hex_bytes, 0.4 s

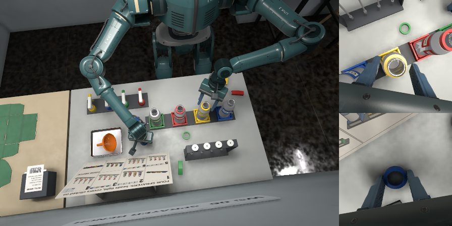R -147 1009 215, -1 100 0, -99 0 14, 42. L 157 854 348, -19 91 -36, -88 0 48, 56. Base. Camera 1021, -1 94 34, 100 1 0

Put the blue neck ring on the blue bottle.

7FF8007F3800800800A7181180A7EB8008008007D7800800800
